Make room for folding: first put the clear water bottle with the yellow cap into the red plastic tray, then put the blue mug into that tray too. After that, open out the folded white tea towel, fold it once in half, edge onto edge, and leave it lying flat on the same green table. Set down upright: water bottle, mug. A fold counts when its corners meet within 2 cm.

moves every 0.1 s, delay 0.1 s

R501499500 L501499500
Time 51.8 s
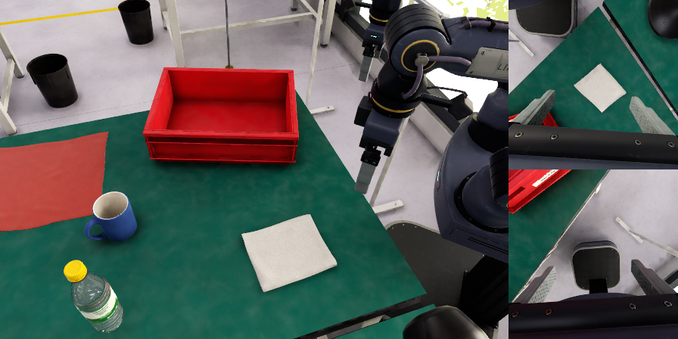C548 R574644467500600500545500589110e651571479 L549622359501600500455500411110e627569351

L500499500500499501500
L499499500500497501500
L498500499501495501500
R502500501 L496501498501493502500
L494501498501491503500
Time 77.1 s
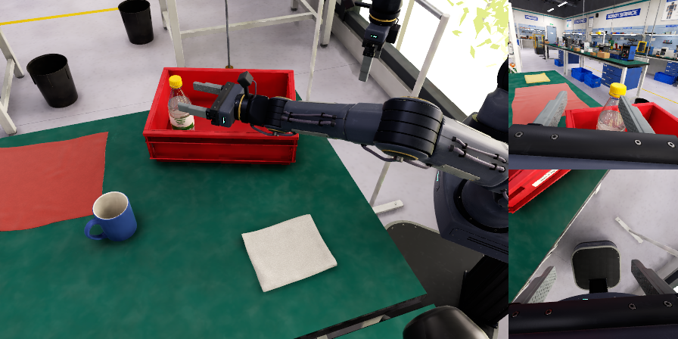C548 R574644467500600500545500589110e651571479 L457644433404501529529500596079e564607367

L493500467500495499505
L494500468500495499500
L495501468499495498504
L495501469499495498500
L495502468500495499504
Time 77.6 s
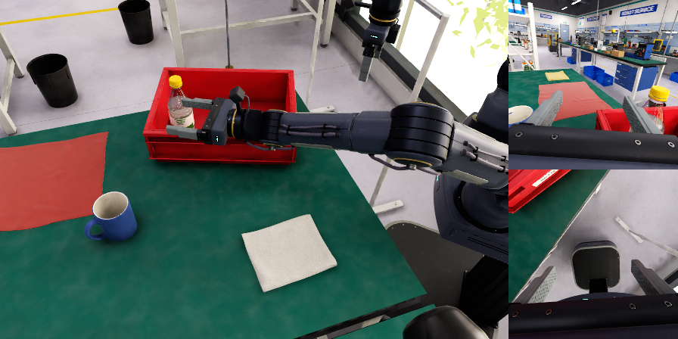C548 R574644467500600500545500589110e651571479 L453645415402505520520500598088e567606361

L495504469500495499500
L495504469500495498505
L495505470500495498500
L494507470499495498504e500501497
L492509470499495498500
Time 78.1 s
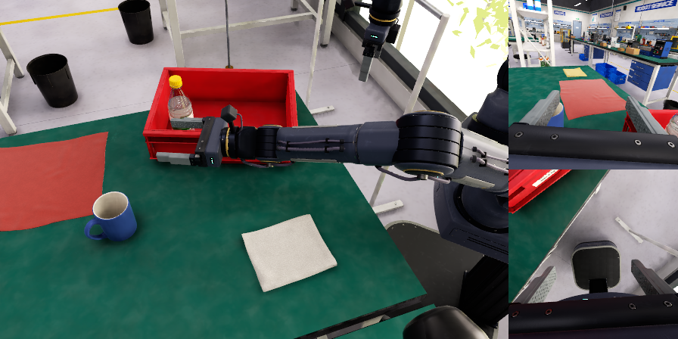C548 R574644467500600500545500589110e651571479 L449648398401508510510500599101e568606357

L491509472500495499504
L489512473500496499500
L488512476500496499505
L489512480500497499500
L490512485500498499500
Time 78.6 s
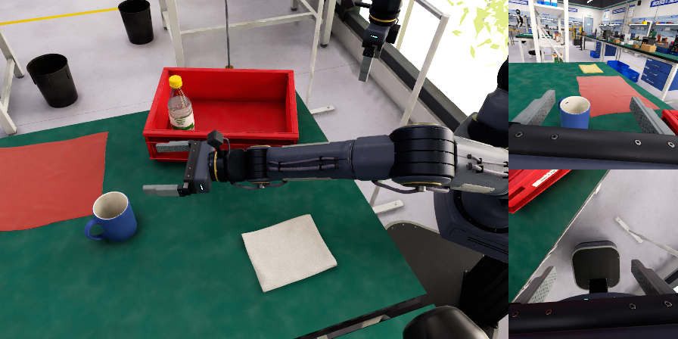C548 R574644467500600500545500589110e651571479 L443655383401511502502500600110e565612354

L492510488500498499500
L493509491500498500500
L495507493
L497504495500499500500
hold
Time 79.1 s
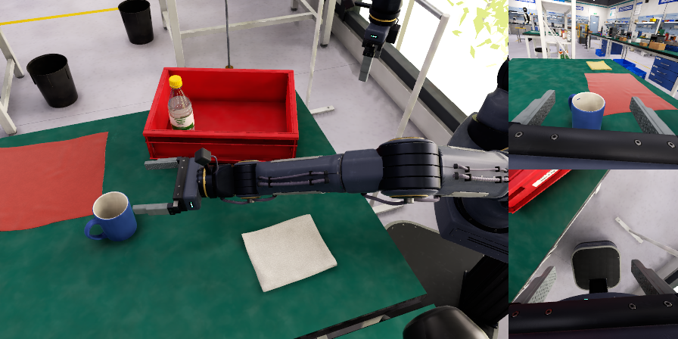C548 R574644467500600500545500589110e651571479 L438661377401511499499500600110e563618354

L501499500
hold
hold
R501501500 L501500501
R501507500e498508500 L501506501e499508503
R502516501e499517500 L502515500e499516502
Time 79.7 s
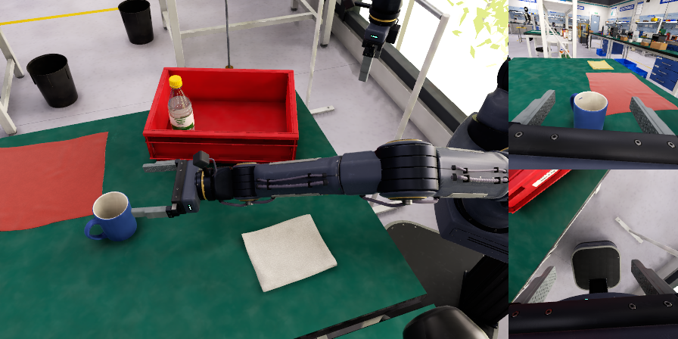C548 R574644467500600500545500589110e651572479 L438662377401512499499500600110e562619354

R502523501e499522500 L502522500e499522501
R501526500e498522500 L501525500e498525500
R501522500e498521500 L501521500e499523500
R502519501e499520500 L501518500e500521500
R502518501e499520500 L502517501e500520501
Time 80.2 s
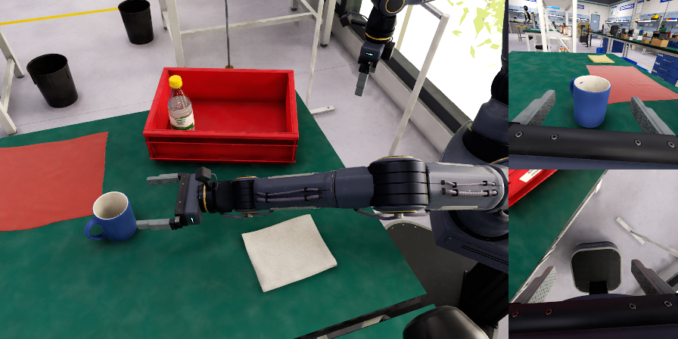C548 R574657467500600500545500589110e650584479 L438674376401512499499500600110e562631354

R501517500e499520500 L502517501e500519501
R501513500e500520500 L501512500e501517501
L501504500
hold
hold
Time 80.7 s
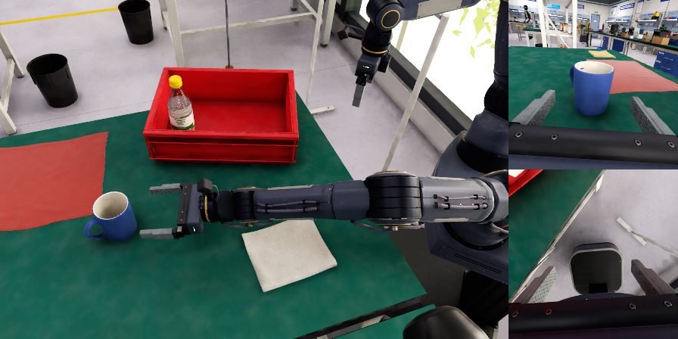C548 R574663467500600500545500589110e651591479 L438681377401512499499500600110e562637355

hold
hold
L499498500
L497498500
L495499501
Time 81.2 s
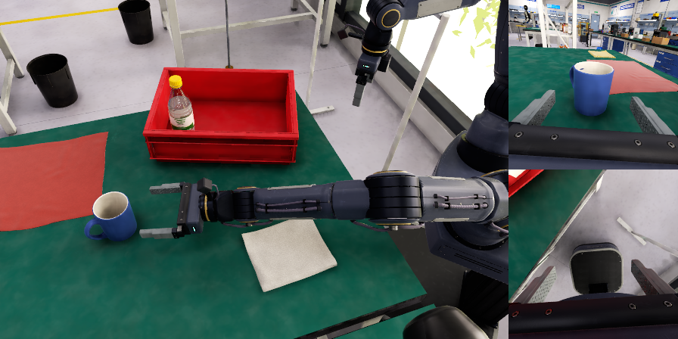C548 R574664467500600500545500589110e651591479 L437681377401512499499500600110e562638355

L493499501
L490499501
L488499501
L488498501
L489499501
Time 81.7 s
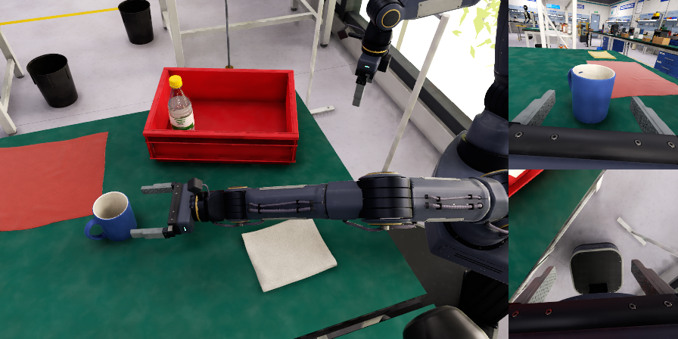C548 R574664467500600500545500589110e651591479 L431681377401512499499500600110e559643358

L488499501500500501500
L487499501
L487499500
L488499500
L488500499
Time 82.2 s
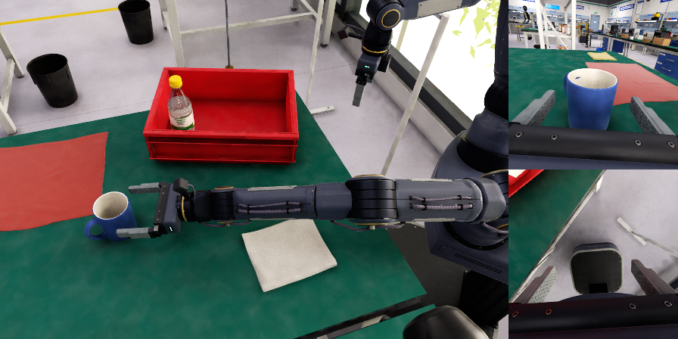C548 R574664467500600500545500589110e651591479 L423681377401511499499500600110e556652364

L489500500
L490500498
L492499499
L496500496500499500500
L499499498499499501500e499515516
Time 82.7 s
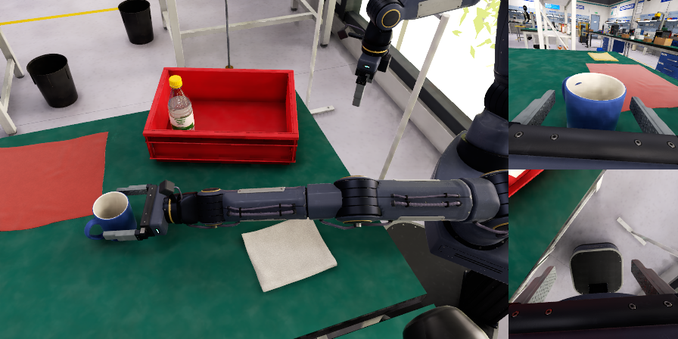C548 R574664467500600500545500589110e651591479 L417682376401511499499500600110e553663374

Re499502500 L500496503499500501500e499514515
L501495508500501501500
hold
hold
hold
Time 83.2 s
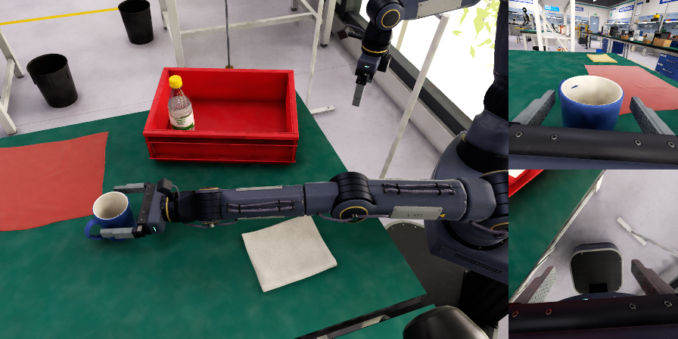C548 R574663467500600500545500589110e651591479 L416681377401510499499500600110e553667377

hold
hold
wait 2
L502499500
hold
hold
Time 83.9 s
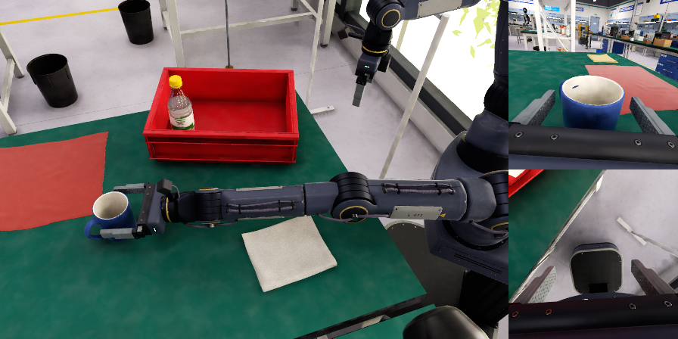C548 R574664467500600500545500589110e651591479 L416682377401510499499500600110e553667377

hold
L502499500500500500493
hold
hold
L503498500500500500504
L503498500500500500496
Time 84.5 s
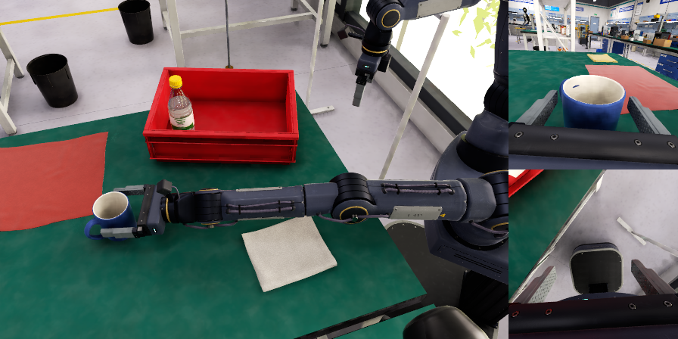C548 R574664467500600500545500589110e651591479 L416682376401510499499500600103e553667377

hold
hold
L502498501500500500493
hold
L503499500500500500496
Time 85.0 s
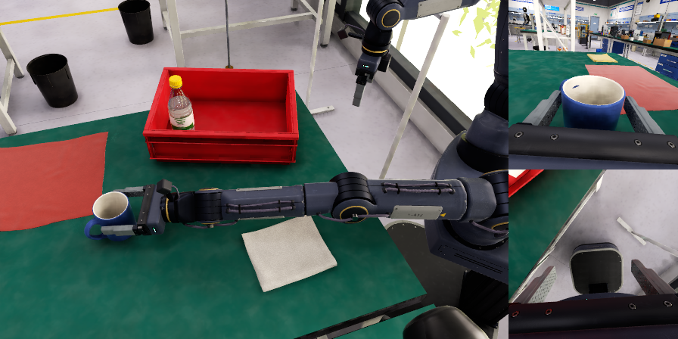C548 R574663467500600500545500589110e651590479 L416681377401510499499500600092e553667377

hold
hold
L502498501500500500493
hold
hold
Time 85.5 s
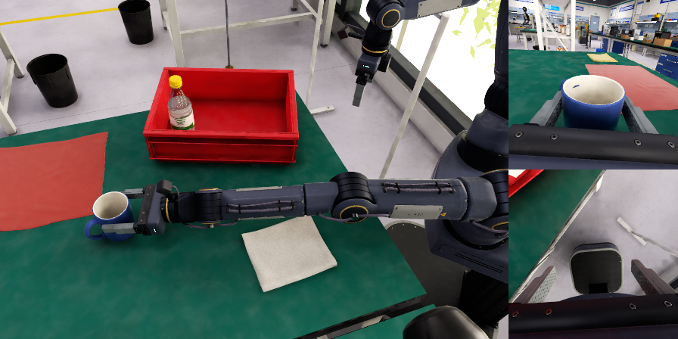C548 R574664467500600500545500589110e651590479 L416682376401510499499500600081e553667377

L502498500500500500493
hold
L502499501500500500493
hold
hold
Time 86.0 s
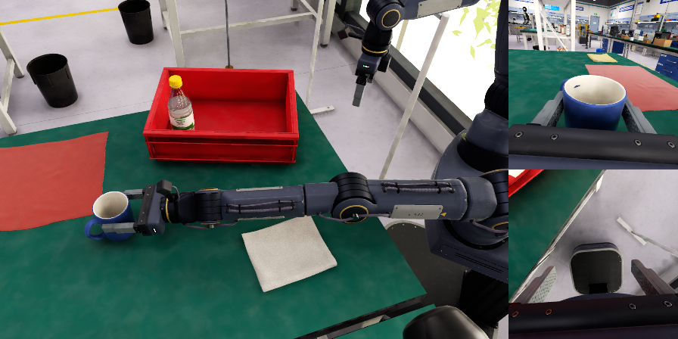C548 R574664467500600500545500589110e651590479 L416682376401510499499500600078e553667377

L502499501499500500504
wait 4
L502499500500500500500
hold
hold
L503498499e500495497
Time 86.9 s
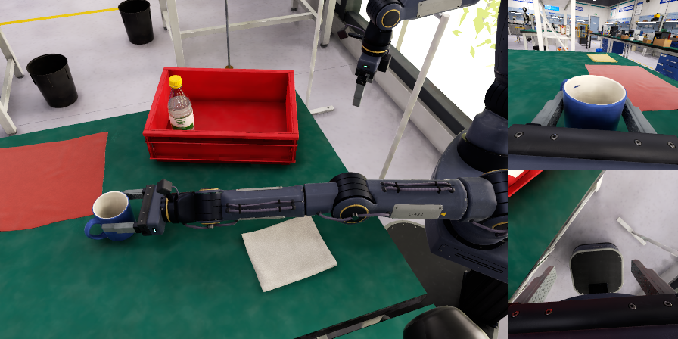C548 R574664467500600500545500589110e651590479 L416682376401510499499500600078e553667377

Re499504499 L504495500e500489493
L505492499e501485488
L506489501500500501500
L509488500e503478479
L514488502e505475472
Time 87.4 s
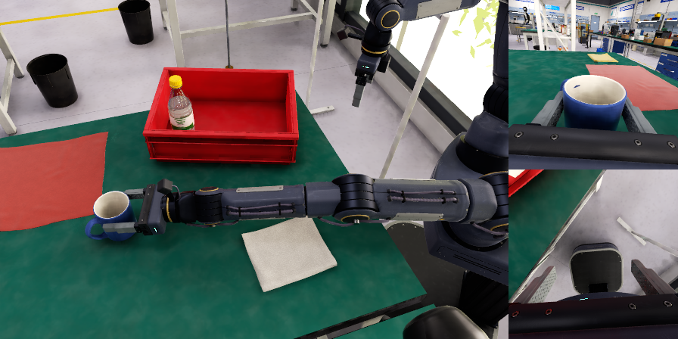C548 R574663467500600500545500589110e651591479 L417680376401510499499500600078e554658370

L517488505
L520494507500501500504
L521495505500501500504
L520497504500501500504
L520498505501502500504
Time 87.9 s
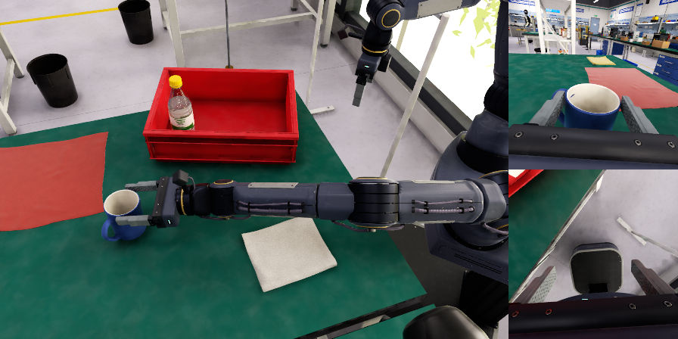C548 R574664467500600500545500589110e651591479 L427676378400510499499501600082e559645358

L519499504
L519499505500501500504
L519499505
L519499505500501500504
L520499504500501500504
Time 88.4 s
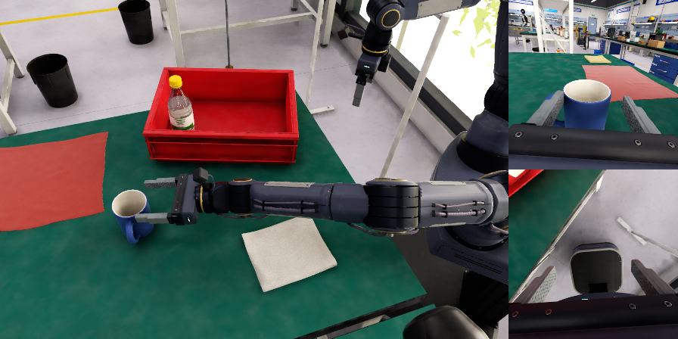C548 R574664467500600500545500589110e651591479 L437676381400510501501500600079e563638352

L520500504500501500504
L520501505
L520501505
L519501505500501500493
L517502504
